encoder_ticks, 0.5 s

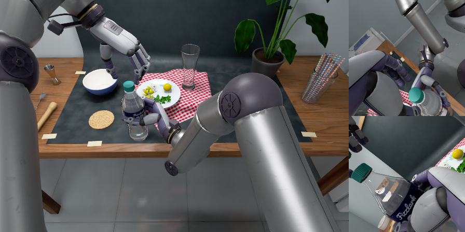R joints -29 65 115 -20 -75 77, 535 195 139, 4 100 0, 100 -4 0, 55, tips 17 18 137, 26 90 138, 6 89 138, -15 92 134. L joints -8 41 46 17 96 -90, 539 182 276, 0 0 -100, 18 98 0, 52, tips 16 -17 137, 26 -85 138, 5 -86 138, -15 -86 134. Camera 74 13 635, 67 5 -74, 7 -100 -1
1718,2790,3353,1821,1198,2927,55,17,18,137,26,90,138,6,89,138,-15,92,134,1958,2517,2572,2242,3144,1025,52,16,-17,137,26,-85,138,5,-86,138,-15,-86,134

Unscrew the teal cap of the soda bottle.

1718,2790,3354,1822,1198,2926,38,20,55,126,24,67,134,5,75,135,-15,85,133,1960,2505,2621,2241,3110,1013,51,17,-18,137,25,-85,138,5,-86,138,-15,-86,134
